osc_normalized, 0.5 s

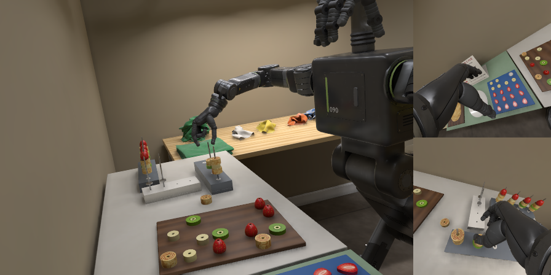R 379 -381 172, 13 35 -93, 94 -34 1, 25, tips 15 19 124, 15 75 125, 6 44 74, -10 40 65, -22 39 60. L 359 327 485, 0 0 -100, -100 1 0, 96, tips 15 12 123, 21 -106 124, 4 -106 125, -13 -107 122, -28 -104 102. Base. Camera 785 761 480, -33 -91 -23, -92 37 -13

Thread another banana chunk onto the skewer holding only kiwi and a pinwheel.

[0.501, 0.443, -0.058, 0.001, 0.006, 0.031, 0.46, 0.000, -0.007, 0.003, 0.000, 0.011, 0.003, 0.000, 0.000, 0.000, 0.000, 0.000, 0.000, 0.000, 0.000, 0.000, 0.012, 0.000, -0.003, 0.000, 0.000, 0.000, -1.00, 0.000, 0.000, 0.000, 0.000, 0.000, 0.000, 0.000, 0.000, 0.000, 0.000, 0.000, 0.000, 0.000, 0.000, 0.000, 0.000, 0.000, 0.000]
